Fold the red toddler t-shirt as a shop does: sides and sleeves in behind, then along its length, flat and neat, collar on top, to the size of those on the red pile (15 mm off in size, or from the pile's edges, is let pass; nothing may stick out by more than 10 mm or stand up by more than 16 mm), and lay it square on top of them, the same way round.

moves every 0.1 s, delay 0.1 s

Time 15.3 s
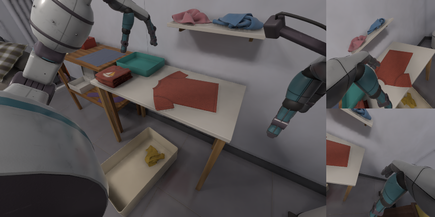C543 R572556303500600500579500562119t521487652i530630654m506630655e629541212 L475545394500600500421500438119t521513652i530370654m506370654e382571347 E552542

hold
E490507
E464523
E430544
E400563
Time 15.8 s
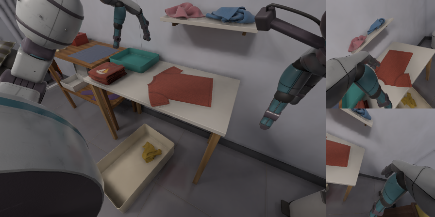C545 R566555309500600500574500567119t521487652i530630654m506630655e630540222 L463543393500600500426500433119t521513652i530370654m506370654e374570339 E548545

E385573
E390570
E415555
hold
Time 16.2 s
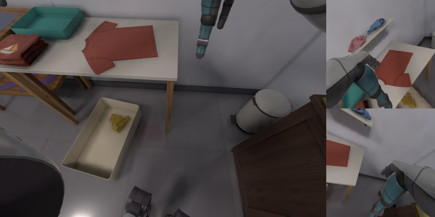C562 R523549334500600500537500593119t521487652i530630654m506630655e619534284 L394537364500600500463500407119t521513652i530370654m506370654e337564277 E522561

hold
hold
hold
hold
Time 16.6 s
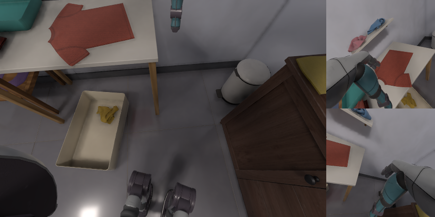C566 R510548337500600500526500597119t521487652i530630654m506630655e612532299 L379536352500600500474500403119t521513652i530370654m506370654e333562258 E515566

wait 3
R500501500 L500501500
Re501498498 Le501499498
Re501496497 Le501498497
Re502495496 Le502497496
Re502495495 Le502498495
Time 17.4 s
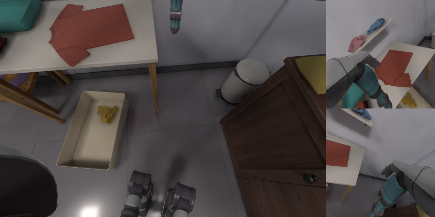C566 R510549338500600500525500597119t521487652i530630654m506630655e612533299 L379538353500600500474500403119t521513652i530370654m506370654e333564258 E515566

R500501500e503493495 Le502496495
R500502500e503493494 Le503497494
Re503492494 L500501500e503496493
Re503491493 Le504495493
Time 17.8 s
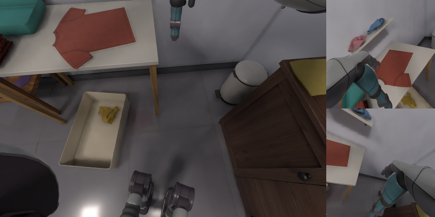C566 R511556339500600500526500597119t521487652i530630654m506630655e613537299 L379544354500600500474500403119t521513652i530370654m506370654e334569257 E515566

Re503490493 Le504496492
Re503489493 Le504495492
Re503490493 Le504495492
Re503490493 Le505495493
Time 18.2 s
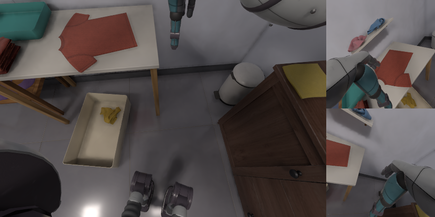C566 R511565341500600500525500597119t521487652i530630654m506630655e615541298 L380553356500600500474500403119t521513652i530370654m506370654e336575256 E515566

Re503489493 Le505494492
Re503489493 Le505494492
Re502489493 Le505494492
Re502488493 L501500500e506494492
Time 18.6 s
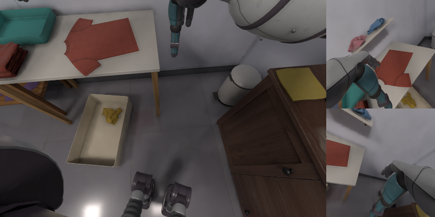C566 R512574344500600500526500597119t521487652i530630654m506630655e616546297 L380562358500600500474500403119t521513652i530370654m506370654e339582255 E515566

Re502488493 Le505493492
Re502489494 Le504494493
Re502492495 L500500500e504496495
R500499500e501493496 L500498500e503496496
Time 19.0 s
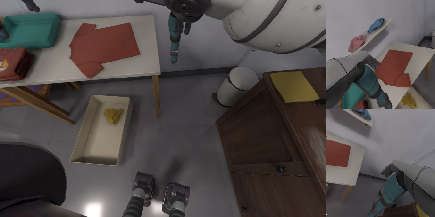C566 R512582346500600500526500597119t521487652i530630654m506630655e617549297 L381571360500600500474500403119t521513652i530370654m506370654e342588254 E515566

Re501494497 Le502497497
R501498500
hold
hold
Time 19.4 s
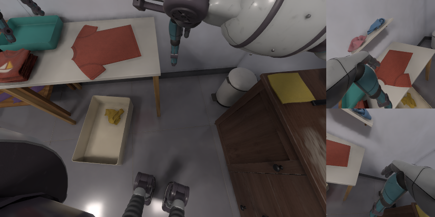C566 R513586347500600500525500597119t521487652i530630654m506630655e618551297 L381574361500600500474500403119t521513652i530370654m506370654e343591254 E515566

R500499500
hold
hold
R508502498t500503501i500497501m500497500
R517506495500501500500t500506501i500494501m500493500
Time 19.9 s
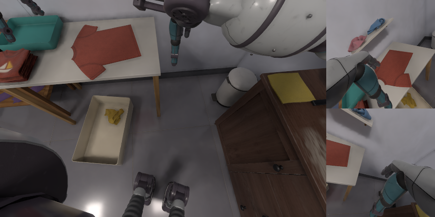C566 R513586347500600500525500597119t521487652i530630654m506630655e618551297 L381574361500600500474500403119t521513652i530370654m506370654e343590254 E515566

R525508492t500509501i500491501m500491500
R529510491500501500500t500510500i500490500m500490500e525502477
R533511490500501500500t500510500i500490500m500489500e528501472
R536512490500502500500t500510500i500490500m500489500e530503468
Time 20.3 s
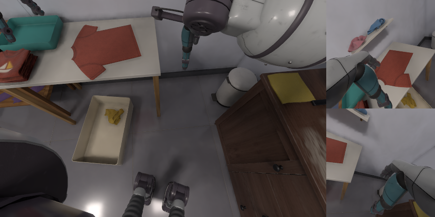C566 R524590344500600500527500596100t522498653i530617655m506619654e626553289 L381574362500600500474500403119t521513652i530370654m506370654e343591254 E515566

R540514488500502500500t500511500i500490500m500489500e532504464
R543515488500502500500t500511500i500490500m500489500e533503460
R544515487500502500500t500511500i500490500m500489500e532502457
R545515487500502500500t500511500i500489500m500489500e530501454
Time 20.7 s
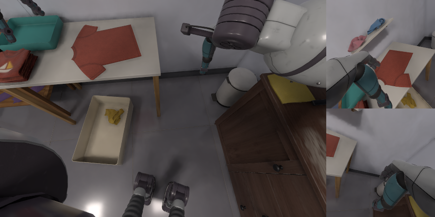C566 R541596339500600501529500596073t522511653i530604655m506604654e640554274 L381574361500600500474500403119t521513652i530370654m506370654e343591254 E515566

R545516486499502500500t500510500i500489500m500489500e529500452
R545515487500502500500t500509500i500489500m500489500e527498451
R544515487500502500500t500508500i500495500m500495500e525497451
R543515487500502500500t500502500i500496500m500496500e522496451
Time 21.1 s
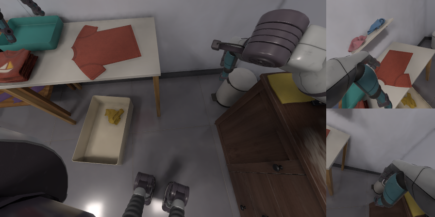C566 R560603333500600500532500595047t522523653i530591655m506591655e652554254 L381574362500600500474500403119t521513652i530370654m506370654e343591254 E515566

R541514488500502500500t500503500e518494454
R539513489500502500500t500501500i500497500
R535512490t500508499i500494499m500497499
R531511491500501500500t500501500i500500499m499500500
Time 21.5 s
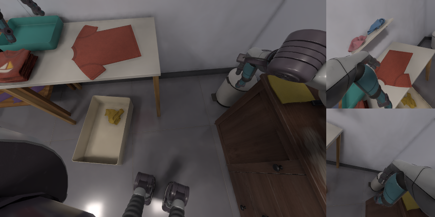C566 R576608328500600500535500594041t522527653i530587655m506588654e660552235 L381574362500600500474500403119t521513652i530370654m506370654e343591254 E515566

R526509493500501500500i500502500m500501500
R521507494500501500500
R512504496500501500500t500499500
hold
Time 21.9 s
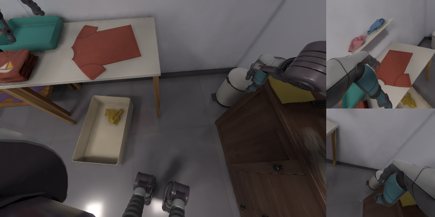C566 R587612325500600500536500593040t521528653i530588655m506588654e663550222 L381574362500600500474500403119t521513652i530370654m506370654e343591254 E515566

hold
hold
hold
hold
B503500506
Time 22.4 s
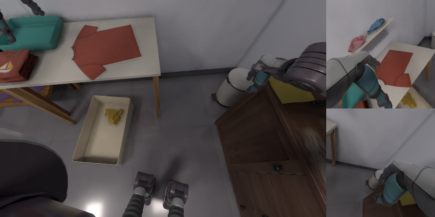C566 R587612325500600500536500593040t521528653i530588655m506589654e663550221 L381574362500600500474500403119t521513652i530370654m506370654e343591254 E515566

B508500518
B515500531
B521500543
B526500554
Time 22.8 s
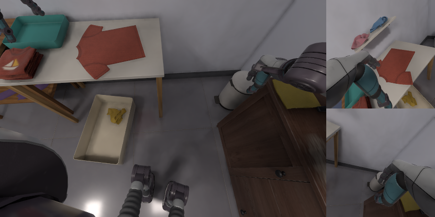C566 R587612326500600500536500593040t521528653i530588655m506589654e663550222 L381574362500600501474501403119t521514652i530370654m506370654e343591255 E515566

B530500564
B534500571
B536501575
B537501578
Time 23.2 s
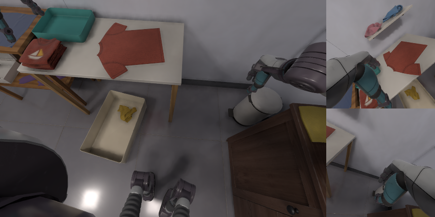C566 R587612325500600500536500593040t521528653i530588655m506589654e663550222 L381574362500600500474500403119t521513652i530370654m506370654e343591254 E515566

B538501580
B538501579
B536501575
B532501569
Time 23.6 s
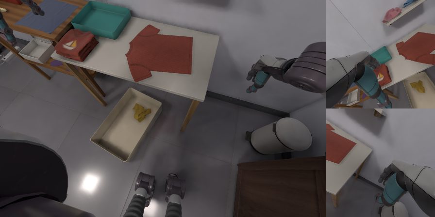C566 R587612325500600500536500593040t521528653i530588655m506589654e663550221 L381574362500600500474500403119t521513652i530370654m506370654e343591254 E515566

B529501561
B524501551
R500499499 B519500540
B513500529
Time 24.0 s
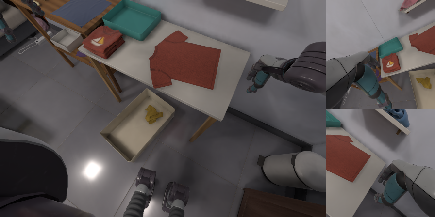C566 R587612325500600500536500593040t521528653i530588655m506589654e663550221 L381574361500600500474500403119t521514652i530370654m506370654e343591254 E515566

B507500516
hold
hold
hold
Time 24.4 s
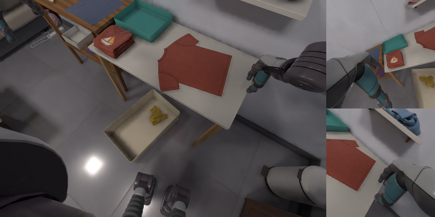C566 R587612325500600500536500593040t521528653i530588655m506589654e663550221 L381574361500600500474500403119t521514652i530370654m506370654e343591254 E515566

hold
hold
E499498
E497482
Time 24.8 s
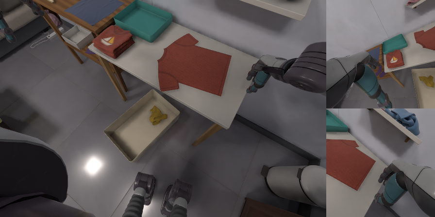C566 R587612325500600500536500593040t521528653i530588655m506589654e663550221 L381574362500600500474500403119t521514652i530370654m506370654e343591254 E515566

E493457
E489434
E488430
E491448
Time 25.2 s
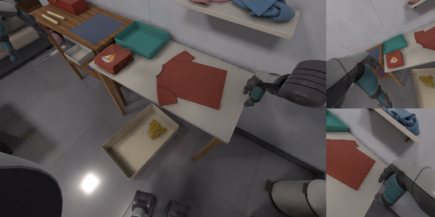C559 R585615325500600500534500594040t521528653i530588655m506589654e664553223 L378577356500600500477500403119t521514652i530370654m506370654e343593248 E514558

hold
hold
hold
hold
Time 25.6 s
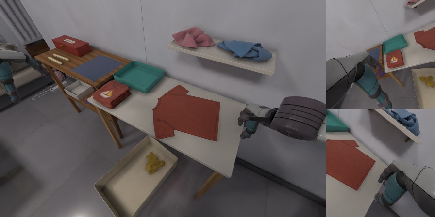C548 R582618325500600500531500595040t521528653i530588655m506589654e664556225 L374581350500600500480500402119t521514652i530370654m506370654e342597240 E512548

hold
hold
R498501501t500501500i500498500m500499500 L509500499t500499500i500501500m500501500
R497502502t500505500i500495500m500495500 L518500498t500496501i500504501m500505500
R496503504 L525501498500501500500t500492501i500507501m500508500
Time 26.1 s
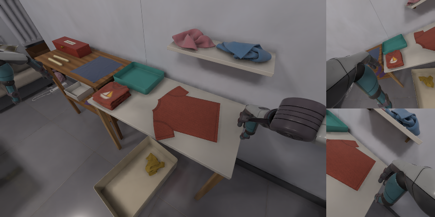C548 R581619325500600500531500595039t521528653i530587655m506588654e664557226 L377581349500600500480500402119t521513652i530372654m506370654e342597240 E512548

R495503504m500499500 L528502498t500490501i500509501m500510500
R494503504t501511498i500492498m500497499 L530502497t500489500i500510500m500511500
R494503504t500499500i500499500m499500500 L532502497t500490500i500510500m500511500
R493504505t500505499i500496499m500497499 L535503497500501500500t500490500i500510500m500511500
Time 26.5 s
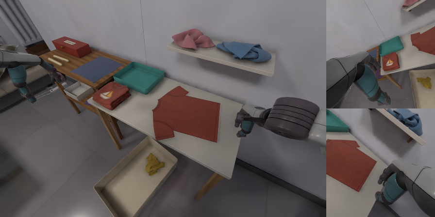C548 R579620327500600500531500595024t522537652i530580654m506584654e663558228 L388581348500600500479500402096t522500653i530384655m506383654e342596242 E512548

R493504505t499496501i500504501m500500501 L537504497t500490500i500510500m500511500
R493505505 L539506496500501499500t500489500i500511500m500511500
R493505505 L540507496500501499500t500489500i500510500m500511500
R492506505t500498500 L540508496500502499500t500490500i500510500m500510500
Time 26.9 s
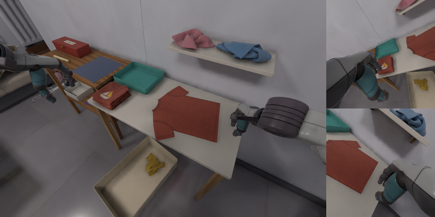C548 R576622329500600500531500595029t521534653i530583655m506583655e661561233 L406584347499600500478500403066t522486653i530399655m506399654e340592247 E512548

R492506506 L541509496t500491500i500510500m500511500
R492506506 L542511497t500491500i500511500m500511500
R493506506500501500500 L542512497500501499500t500491500i500511500m500511500e503494519
R493507505 L543514496500502499500t500491500i500506500m500505500e506499521
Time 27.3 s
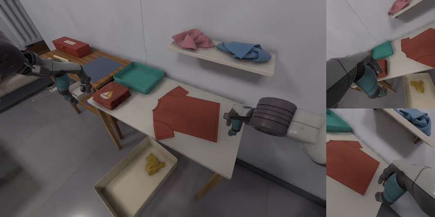C548 R573624331500600500531500595030t521533653i530583655m506583655e659563237 L422588345499600500476500403044t522476653i530410655m506411655e340588252 E512548

R493508505 L543515497t500501500m500501500e509503524
R493509505 L542517497501501499500t500493498i500508498m500504499e513509524
R493508505 L542518497501501499500t500499500i500502500m500502500e519518525
R493508504 L541519496500502499500t500496500e523524524
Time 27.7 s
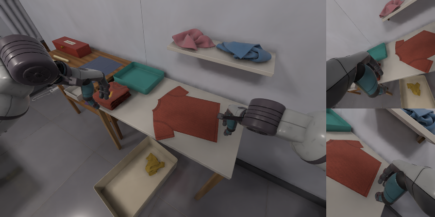C548 R570628333500600500532500595030t521533653i530583655m506583655e657566241 L439594344499600500475500403031t522469653i530419654m506417654e343588262 E512548

R494509504 L540520497t500494499i500503499m500502499
R495509504 L539521497500502499500t500500501i500499500m500499500
R495509504e496503506 L538522497t500500501m500499500
R495508503e497502506 L536523497501502500500
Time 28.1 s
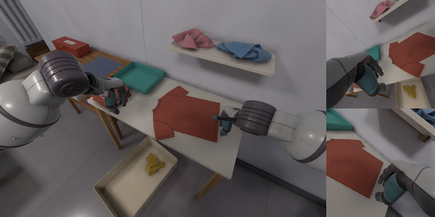C548 R567631335500600499532501595030t521533653i530583655m506583655e655568243 L456603343500600500472500404028t522467653i530419654m506417654e354598272 E512548

R496508503 L534523498
R496510502 L533524498500501500500
R497509502 L532523498
R497509502 L530524498500501500500
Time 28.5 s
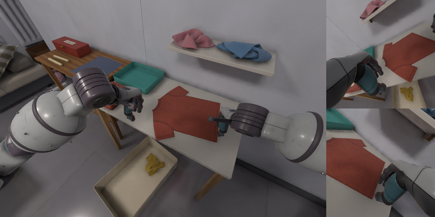C548 R566635336500600500532500595030t521533653i530583655m506583655e654570246 L471613342500600500471500404030t522467654i530417655m506417654e366609278 E512548

R498509502 L528523498500502500500
R497509501 L527523498
R498509501 L526523498501501499500
R498509501 L524523499501501499500
